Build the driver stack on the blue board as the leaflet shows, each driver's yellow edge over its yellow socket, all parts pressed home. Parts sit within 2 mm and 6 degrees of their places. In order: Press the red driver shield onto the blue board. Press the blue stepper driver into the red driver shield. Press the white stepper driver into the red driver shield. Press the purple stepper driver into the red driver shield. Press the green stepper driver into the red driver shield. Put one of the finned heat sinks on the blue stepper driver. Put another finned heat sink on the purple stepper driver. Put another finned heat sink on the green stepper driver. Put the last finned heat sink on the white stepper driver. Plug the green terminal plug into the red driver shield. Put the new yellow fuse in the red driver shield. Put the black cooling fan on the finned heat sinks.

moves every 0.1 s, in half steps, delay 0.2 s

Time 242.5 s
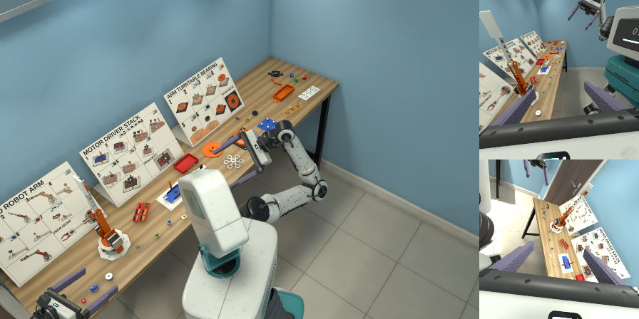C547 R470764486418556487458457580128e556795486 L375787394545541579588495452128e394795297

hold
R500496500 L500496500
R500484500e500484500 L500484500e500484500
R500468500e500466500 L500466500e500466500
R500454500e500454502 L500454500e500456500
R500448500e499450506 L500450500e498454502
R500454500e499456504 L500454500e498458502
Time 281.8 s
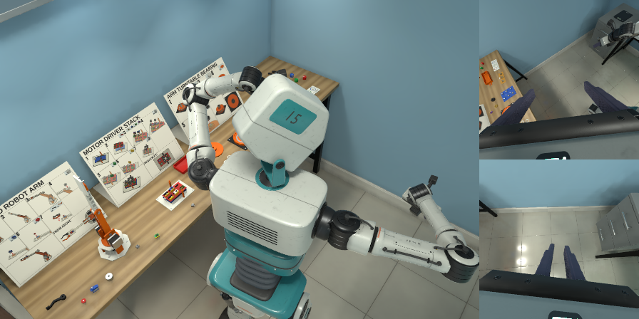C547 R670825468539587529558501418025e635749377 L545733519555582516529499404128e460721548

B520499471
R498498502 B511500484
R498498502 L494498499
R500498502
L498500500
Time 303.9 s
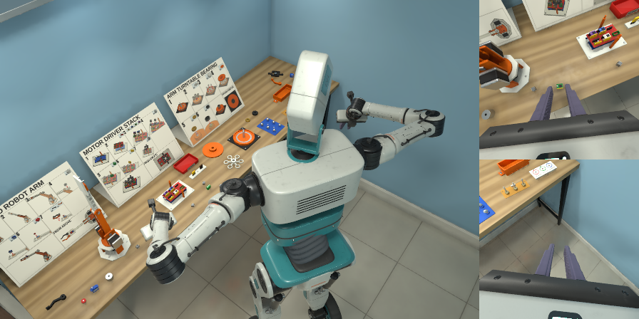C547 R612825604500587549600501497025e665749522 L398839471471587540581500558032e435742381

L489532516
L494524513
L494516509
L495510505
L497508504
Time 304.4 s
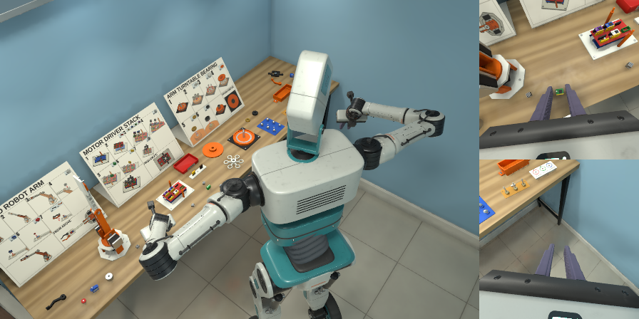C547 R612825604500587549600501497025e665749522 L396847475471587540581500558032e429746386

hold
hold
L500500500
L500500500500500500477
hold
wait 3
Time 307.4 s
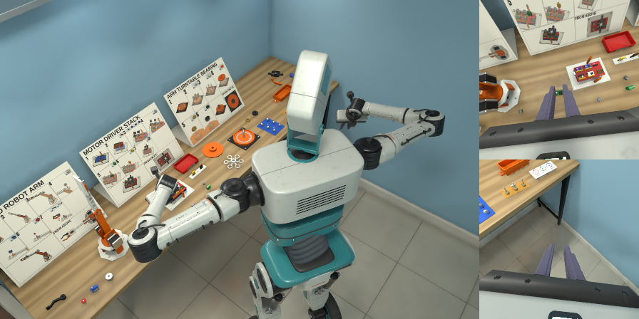C547 R612825604500587549600501497025e664749522 L401824504465587535571500570019e413747410

L516536563502490500500
L511544532502494500500
L504542511
L502532502
L500522498
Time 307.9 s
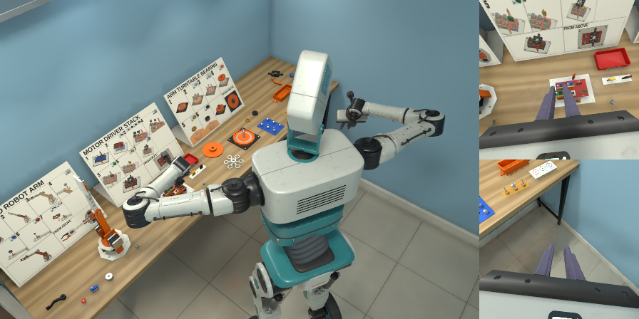C547 R612825604500587549600501497025e664749522 L405832522462587531563500578019e407750432

L502514500
L500510500
L500506500
L500504500
hold
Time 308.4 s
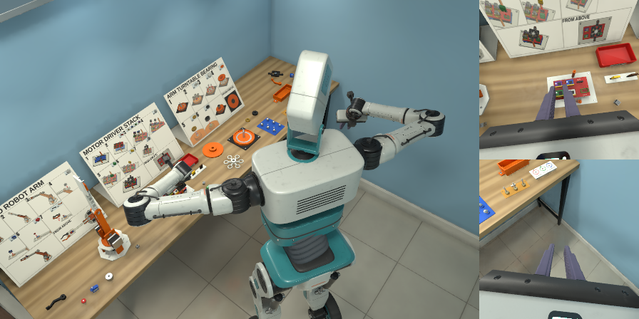C547 R612825604500587549600501497025e664749522 L405837522462587532563500577019e407751433

hold
hold
L500502500505500497500
L500504498510500491500
L500506498512500490500
L498506498512500490500
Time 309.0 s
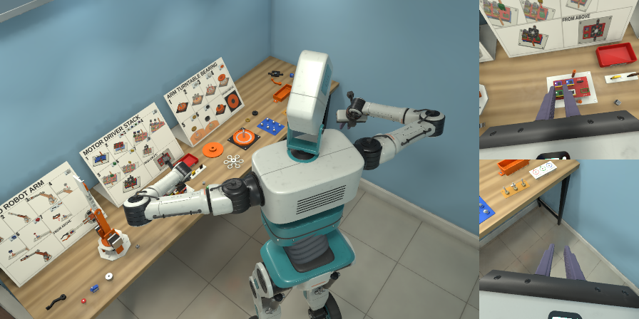C547 R612825604500587549600501497025e665749522 L405837522463587534563497577019e407751431

L498506500
L498504500503500496500
L500506500
hold
L500504500
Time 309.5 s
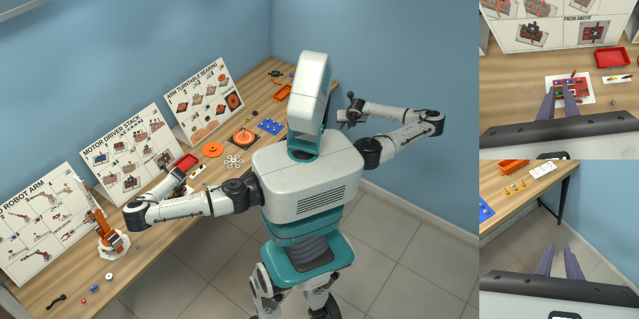C547 R612825604500587549600501497025e665749522 L404839521469586540563487577019e407751427

hold
hold
hold
L500492500
L500486500500500502500
L500488500497500504500
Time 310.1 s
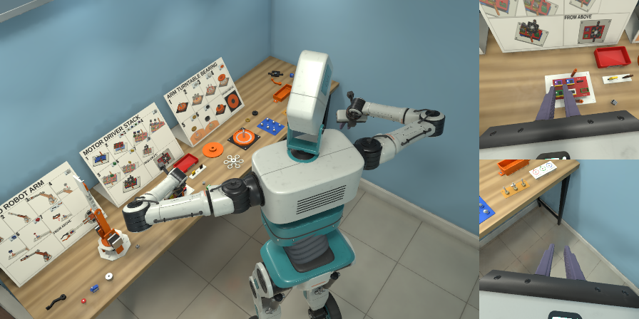C547 R612825604500587549600501497025e665749522 L405839521469586539563488577019e407751427

L500492500495500505500
L500496502490500509500
L502498502486500512500
L502500502488500510500
hold
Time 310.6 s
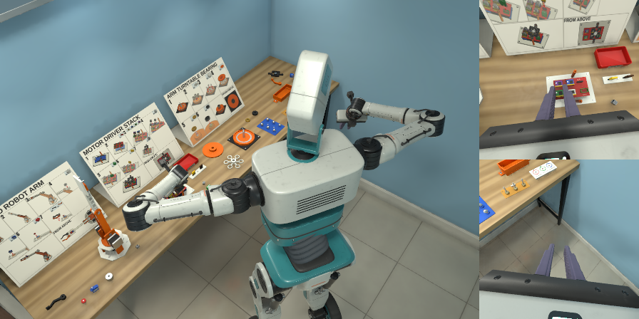C547 R612825604500587549600501497025e664749522 L405837521464587535563495577019e407751432

hold
hold
L498504498505500495500
L498506498510500491500
L498506498512500490500
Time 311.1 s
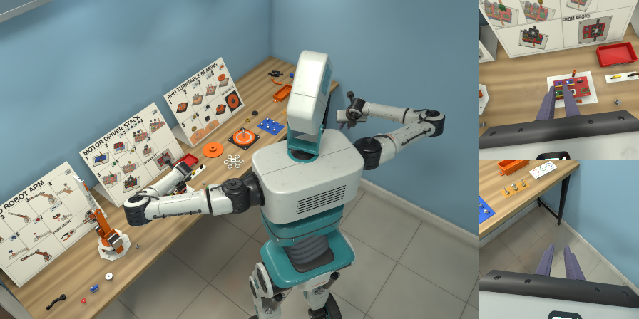C547 R612825604500587549600501497025e664749522 L405837522462587532563499577019e407751433

L498504498512500490500
L498506498507500493500
L500506500
L502506500502500500500
L502506500
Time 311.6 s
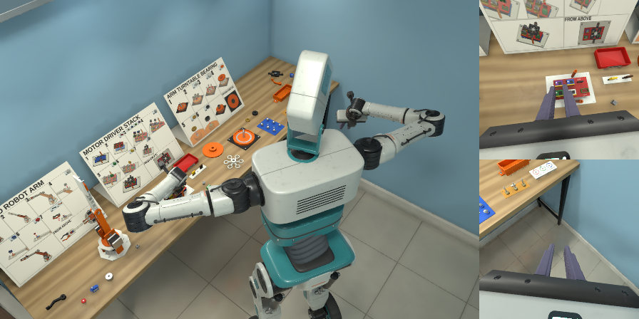C547 R612825604500587549600501497025e665749522 L404839521468586539563488577019e408751427

hold
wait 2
L498500500500500500514
L498500500500500500507
hold
hold
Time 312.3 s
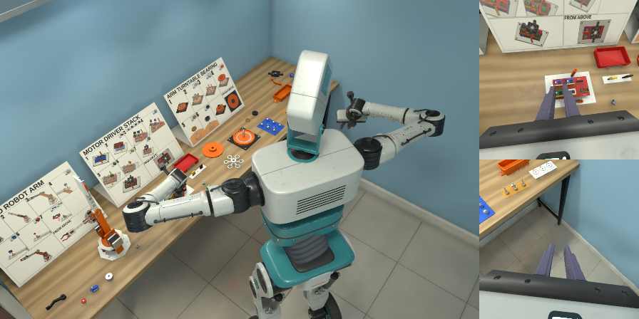C547 R612825604500587549600501497025e665749522 L405839521468586540563487577019e408751427

hold
hold
L502498500498500502500
L502492500493500505500
L502490502489500508500
L503492505486500510500e494498538
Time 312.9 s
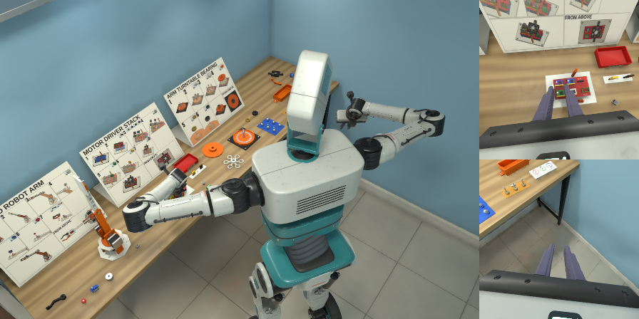C547 R612825604500587549600501497025e664749522 L405839521467586538563490577026e407751428

L504496503489500508500
L502498502495500505500
hold
hold
L500500500500500500474
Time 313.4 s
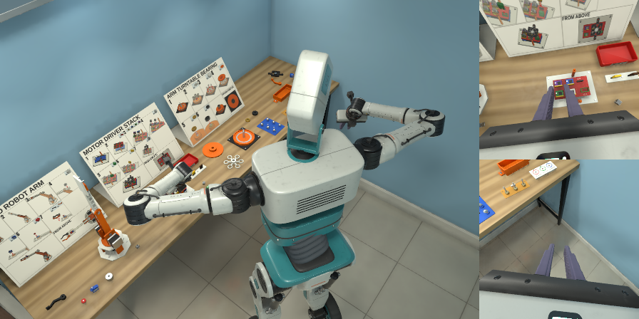C547 R612825604500587549600501497025e664748522 L405838522462587532563500577026e407751434

hold
hold
hold
hold
hold
L500502500
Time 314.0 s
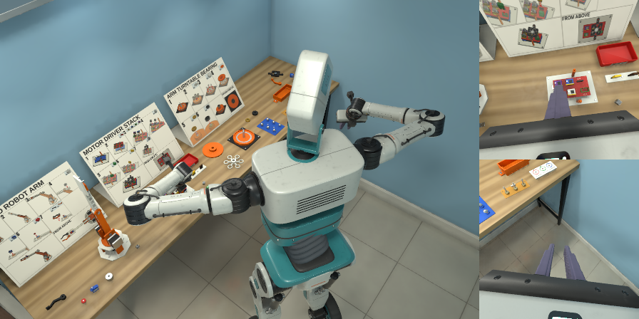C547 R612825604500587549600501497025e664748522 L405838522462587532563500577000e407751434

L500508500
L500510500
L500510500
L500508500
L500510500
L500510500
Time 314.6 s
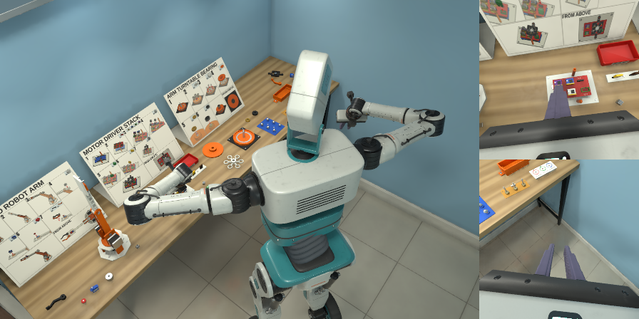C547 R612825604500587549600501497025e664748522 L405839522462587532563500577000e406751435

hold
hold
L500492500
L502472500498502498525
L512442504500508500500
L527426506502518502500
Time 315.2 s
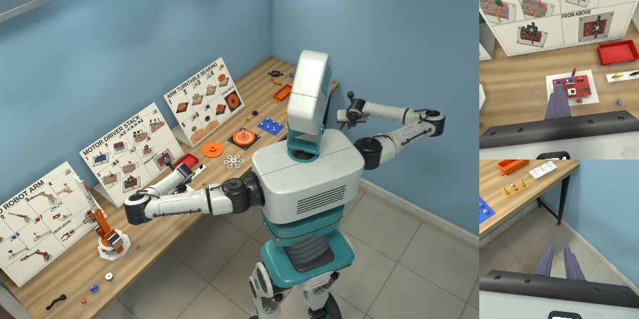C547 R612825604500587549600501497025e664749522 L405838522462587532563500577000e407751434

L556444517502538502500
L581474527502558500500
L596492532502568500500
L605502529502572500500
L600510531502570500500
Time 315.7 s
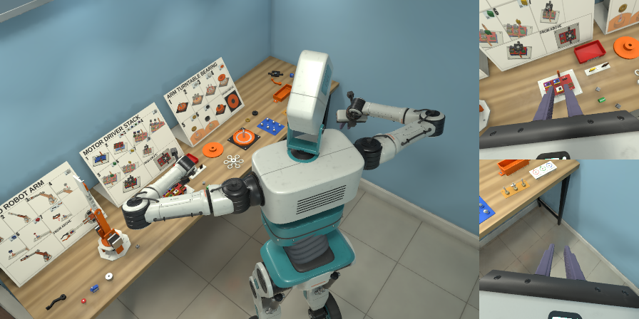C547 R612825604500587549600501497025e664749522 L420826526474586544586500551025e407749429

L588518531502560500500e494500525
L556530531502540500500e496500540
L525538530502520498500
L508536526500508498500
L501526516
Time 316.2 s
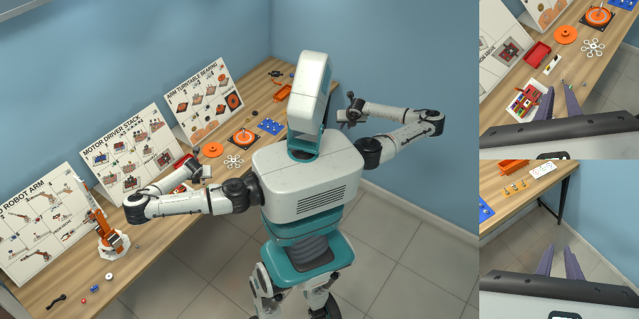C547 R612825604500587549600501497025e664749522 L441831534499585552600500502025e406750437

L500516510
L501510506
hold
hold
L498500500
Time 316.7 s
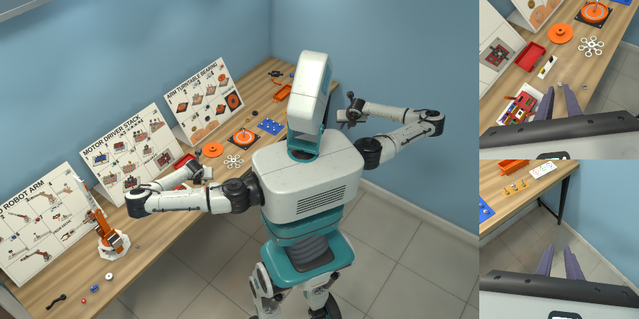C547 R612825604500587549600501497025e664749522 L442836538500585552600500500025e406751441

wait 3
L499510506502502500500
L500520512504502501500
L501530518504502499500
L502538523506502499500
L502536525
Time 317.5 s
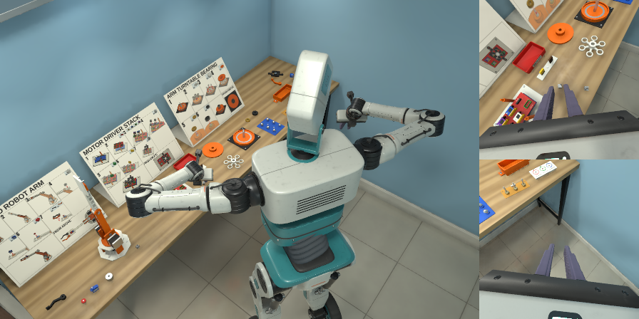C547 R612825604500587549600501497025e664749522 L442840540501584554600500499025e406753444

L501530520504502501500
L499522516
L500518512
L501510508
L501506506
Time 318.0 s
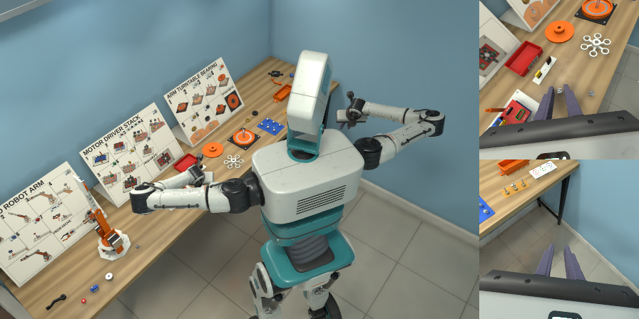C547 R612825604500587549600501497025e664749522 L442848545502582557600500498025e407757449

hold
hold
L500500500500500500475
hold
hold
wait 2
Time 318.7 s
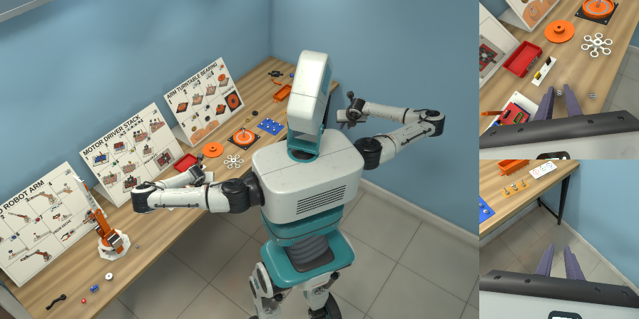C547 R612825604500587549600501497025e664749522 L442849546502582557600500498012e407758450

hold
hold
L500492498
L500482498
L500470500
L500466502
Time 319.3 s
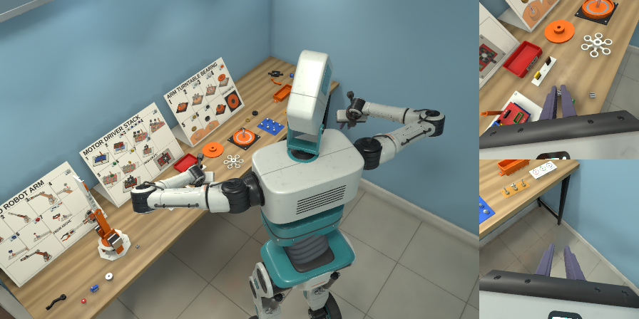C547 R612825604500587549600501497025e664749522 L442848546502582557600500498011e407757449

L500470500
L500476500e498484498
hold
L500496500
hold
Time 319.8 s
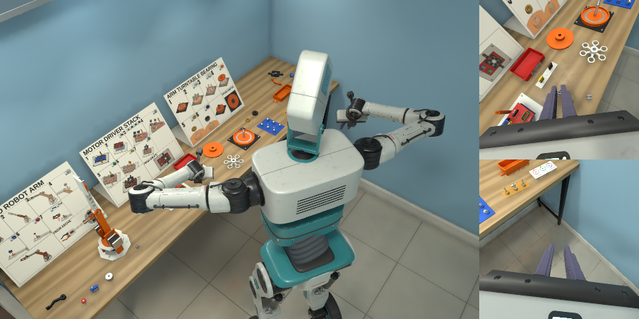C547 R612825604500587549600501497025e664749522 L442840546501582557600500497011e407753448

hold
L500484500
L498462498
L493432495500504498500
L484412489500508498500
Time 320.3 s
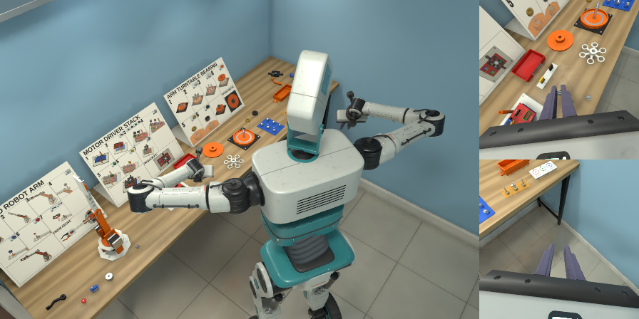C547 R612825604500587549600501497025e664749522 L442836546502582557600500498011e406752446

L471412477498516498500
L463428466498524498500
L458456459499530496500
L459486453498532498500
L459508453500536500500
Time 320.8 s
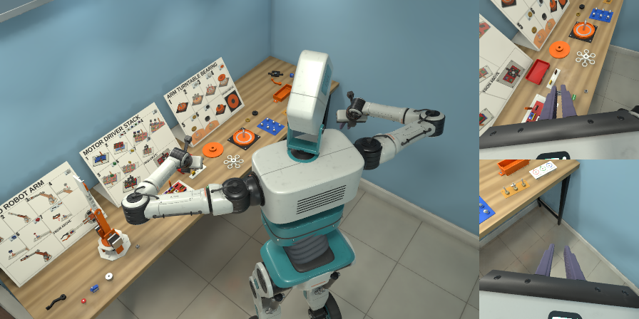C547 R612825604500587549600501497025e664749522 L434816538513582555598497480011e407747429

L454522456500538500500
L444530473502538502500
L435534489502536502500
L432538507502532502500
L436544520501528504500
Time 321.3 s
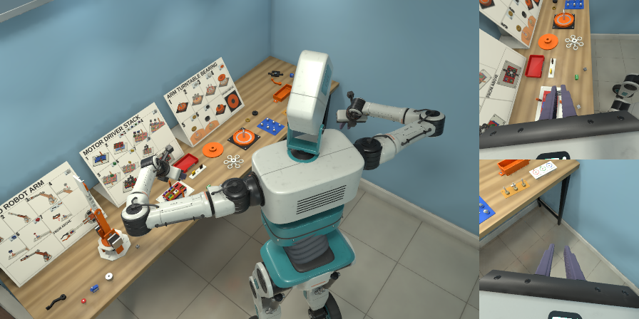C547 R612825604500587549600501497025e665749522 L420822529531582548586498449011e408748424

L457548517501518504500
L476546508500508502500
L490536500e496502522
L496526499
L498514500502500502500
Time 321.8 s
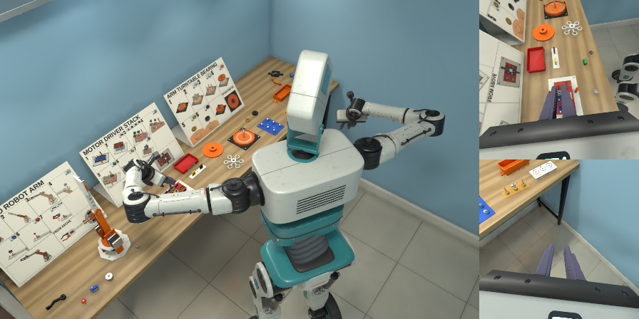C547 R612825604500587549600501497025e664749522 L409834532537582544578499437011e406750437

L498510500
L498506500
L498504500
L500502500
hold
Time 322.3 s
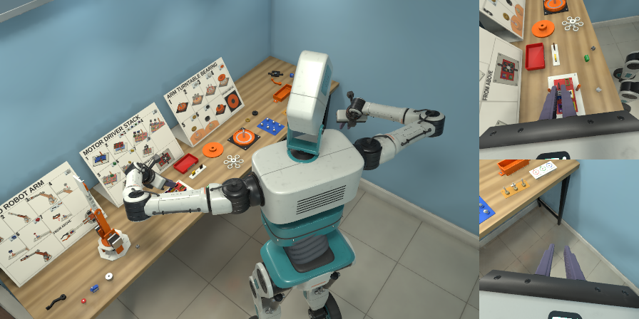C547 R612825604500587549600501497025e665749521 L409836532536582544578500437011e406750437

hold
L500502500
L498504502
L498504502
L500504500
L500506500
L498508500
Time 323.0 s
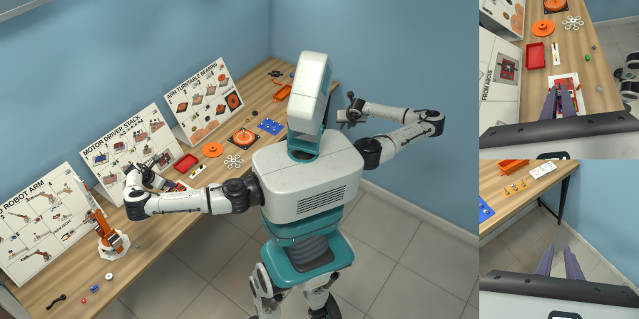C547 R612825604500587549600501497025e665749521 L409837532536582544577500437011e406750438

L498508500
L498508500
L498508500
L498510500
hold
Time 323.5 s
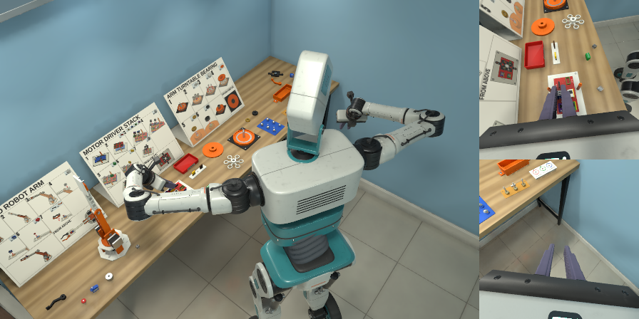C547 R612825604500587549600501497025e665749521 L409838532536582544577500437011e406751439

hold
L498506500
L496500499
hold
hold
L498500500500500500514
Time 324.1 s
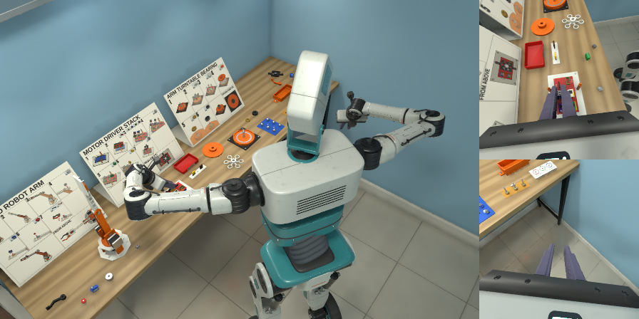C547 R612825604500587549600501497025e665749522 L409838532536582544577500437011e406751439

L498502500500500500506
hold
hold
hold
hold
hold
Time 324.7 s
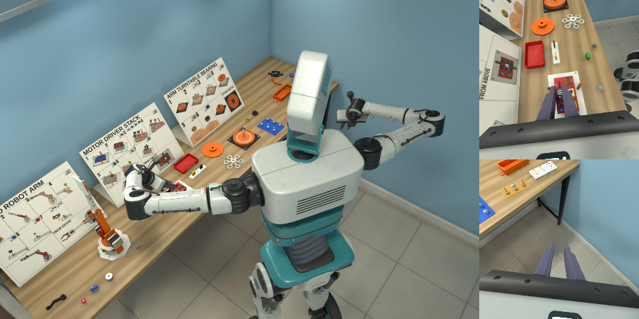C547 R612825604500587549600501497025e664749522 L408839532536582544577500437017e406751439

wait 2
L500484502
L502466502500500500508
L514448500500496502500
L533440497498492502500
L560450494498484502500
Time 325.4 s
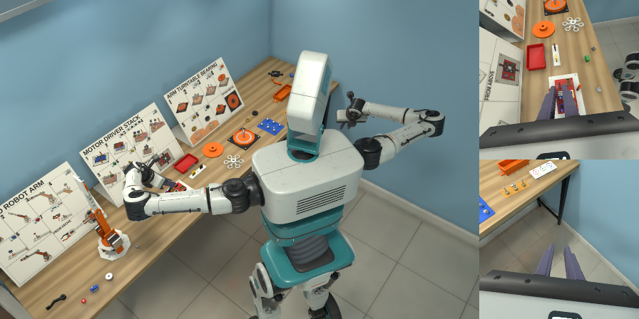C547 R612825604500587549600501497025e665749521 L410832532535582544578500438017e406749436

L582472491498478502500
L595486489498476500500
L595492489498476500500
L591498490496476499500
L588502494496478499500
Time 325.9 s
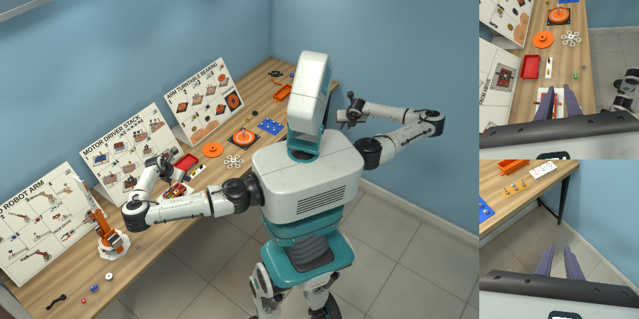C547 R612825604500587549600501497025e665749521 L431824530525584548589501454025e408748425

L584506493496478501500
L580510493496478501500
L571516497498480500500e492500547
L562524504498484498500e494500560
L542532513498490498500
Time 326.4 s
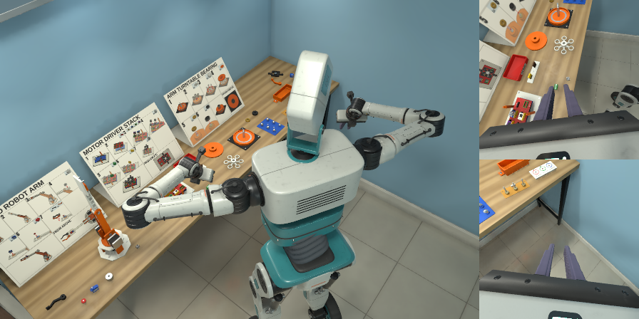C547 R612825604500587549600501497025e665749522 L453826528514586550596500472025e407748432

L525540518
L511534518500498500500
L506524513
L503514509
L501508506
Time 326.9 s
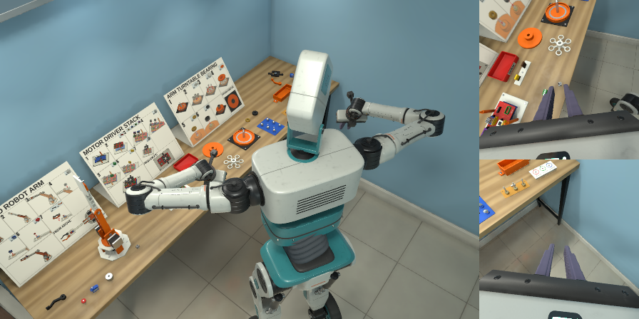C547 R612825604500587549600501497025e664748522 L460835533512586550597500477025e406751445

L499504504
hold
hold
hold
L501510504
L502522511
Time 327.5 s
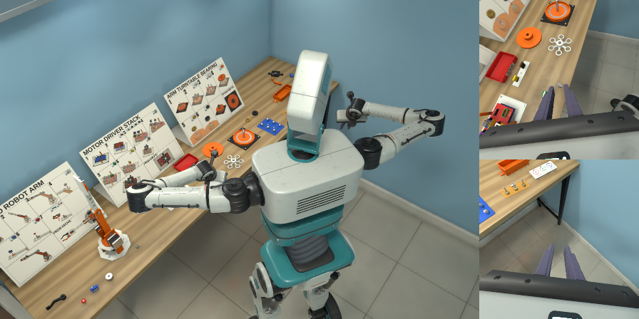C547 R612825604500587549600501497025e664748522 L460836533512586550597500477025e406751446

L503532517
L505536521500498500500
L504534523
L505530521
L504524515
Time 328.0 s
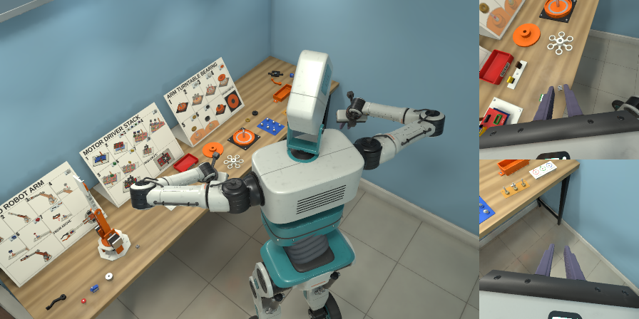C547 R612825604500587549600501497025e664748522 L461844538511586550598500478025e407755453

L502518511e503504517
L501512506
L501508504
hold
hold
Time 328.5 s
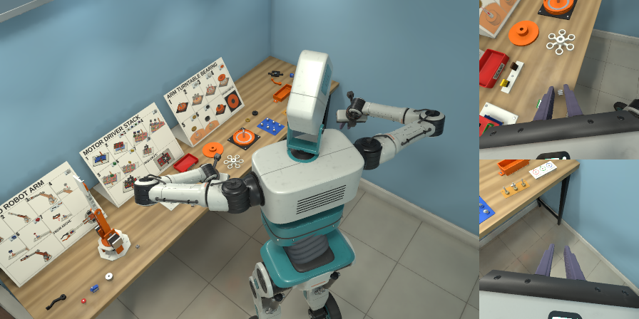C547 R612825604500587549600501497025e664749522 L462849541511586550598500478025e408757457

L500500498500500500475
hold
L500500500
hold
hold
hold
